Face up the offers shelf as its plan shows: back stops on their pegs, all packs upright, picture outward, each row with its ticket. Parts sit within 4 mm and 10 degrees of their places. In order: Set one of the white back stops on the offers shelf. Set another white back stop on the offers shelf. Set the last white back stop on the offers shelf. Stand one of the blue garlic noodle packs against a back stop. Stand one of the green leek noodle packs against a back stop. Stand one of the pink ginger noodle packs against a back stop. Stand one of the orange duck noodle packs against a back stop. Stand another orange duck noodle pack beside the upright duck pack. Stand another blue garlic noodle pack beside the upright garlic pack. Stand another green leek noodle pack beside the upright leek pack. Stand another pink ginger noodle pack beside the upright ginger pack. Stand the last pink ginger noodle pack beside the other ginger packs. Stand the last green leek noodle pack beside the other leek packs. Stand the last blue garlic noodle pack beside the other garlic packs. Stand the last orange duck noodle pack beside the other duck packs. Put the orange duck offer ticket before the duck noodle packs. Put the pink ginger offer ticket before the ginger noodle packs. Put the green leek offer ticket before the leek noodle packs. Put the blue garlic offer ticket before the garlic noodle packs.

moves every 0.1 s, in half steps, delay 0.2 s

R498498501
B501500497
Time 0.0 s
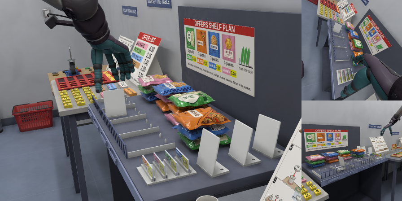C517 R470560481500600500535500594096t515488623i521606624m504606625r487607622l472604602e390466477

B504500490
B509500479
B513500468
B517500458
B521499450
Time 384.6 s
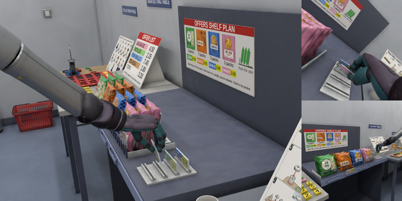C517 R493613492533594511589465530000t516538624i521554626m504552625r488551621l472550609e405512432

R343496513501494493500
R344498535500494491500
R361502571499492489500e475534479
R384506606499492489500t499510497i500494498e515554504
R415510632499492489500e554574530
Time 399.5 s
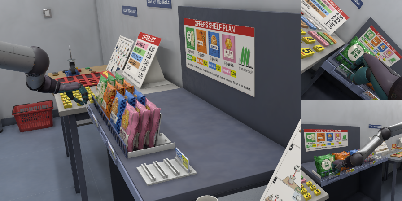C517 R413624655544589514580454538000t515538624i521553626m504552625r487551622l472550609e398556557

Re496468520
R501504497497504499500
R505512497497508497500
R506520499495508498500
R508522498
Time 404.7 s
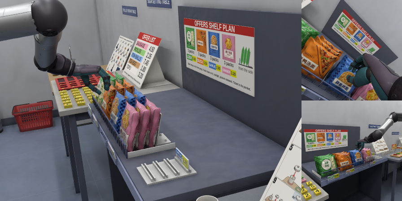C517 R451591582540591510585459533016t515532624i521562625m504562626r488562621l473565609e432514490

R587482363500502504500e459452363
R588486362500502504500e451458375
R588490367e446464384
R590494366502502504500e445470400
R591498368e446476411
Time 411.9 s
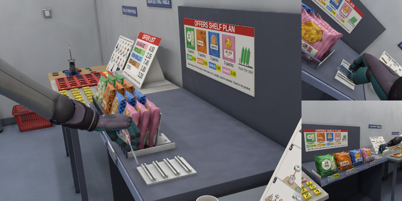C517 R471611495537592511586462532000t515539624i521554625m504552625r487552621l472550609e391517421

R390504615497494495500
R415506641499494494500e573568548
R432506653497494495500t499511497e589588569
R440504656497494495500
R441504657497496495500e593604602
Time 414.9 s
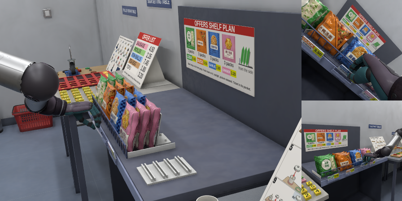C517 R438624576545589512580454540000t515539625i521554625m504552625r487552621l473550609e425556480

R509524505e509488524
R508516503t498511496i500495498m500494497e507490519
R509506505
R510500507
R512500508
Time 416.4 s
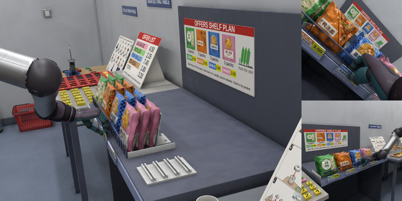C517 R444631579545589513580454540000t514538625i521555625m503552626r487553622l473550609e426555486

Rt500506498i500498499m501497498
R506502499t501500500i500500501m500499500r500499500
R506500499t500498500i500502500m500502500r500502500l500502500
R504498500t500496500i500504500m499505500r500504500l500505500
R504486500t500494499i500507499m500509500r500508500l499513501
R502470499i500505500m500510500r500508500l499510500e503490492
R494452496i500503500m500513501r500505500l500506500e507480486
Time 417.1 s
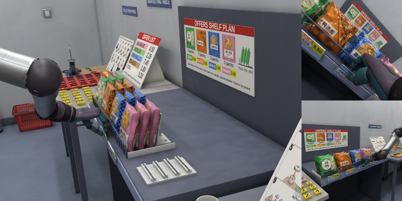C517 R444631579545588513579454540007t514533625i521559625m504552624r487557621l472555609e426555486

R488442492t501500500m500515502r500507501l501504499e508474483
R483446492m500514502r500506501e508474488
R483460492t500502500m500508502r500502500e505482491
R485476496t500501500m500498501r500499500e502492495
R492488497m500494500
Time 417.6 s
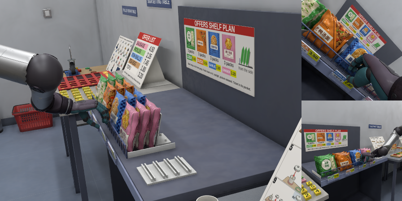C517 R442621578545588513579454540019t515531624i521561625m504568625r487564622l473564609e427551483

hold
hold
R473486490t500493500i500507500m500505500r500507500l500507500
R447472480t500481500i500519500m500514500r500517500l499516501
R424448473t500471500i500528500m500527500r501523501l497528499e500494491
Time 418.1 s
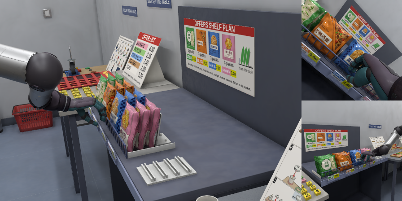C517 R441620577545588513579454540018t515530624i521563625m504564625r487564622l473566609e427550483

R416430471t500471500i500531500m500531500r500529500l498527496e500494491
R416420471t500479500r500520500l501518495
R421420472r500513499
R432428476l501504498
R444438479
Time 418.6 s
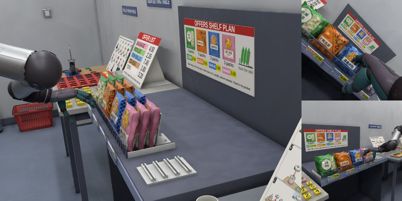C517 R424606572545588513579454540089t515495625i522599625m504598625r487597622l472598606e428548481

R458452486r500501500e502498508
R471468489e500504504
R481482493
hold
hold
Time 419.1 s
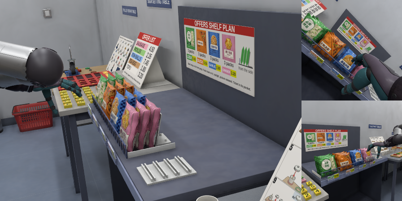C517 R416597569545588513579454540090t515494625i522599625m504599625r488600622l472599605e428548483

hold
hold
hold
hold
hold
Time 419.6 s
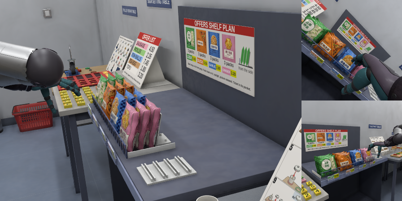C517 R415596569545588513579454540090t515494625i522599625m504599625r488600622l472599605e428548483

hold
hold
hold
hold
hold
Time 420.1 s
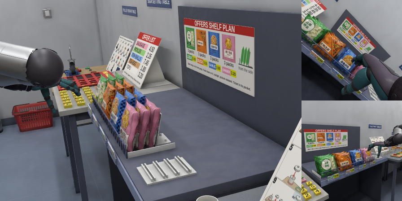C517 R416596569545588513579454540090t515494625i522599625m504599625r488600622l472599605e428548483

done
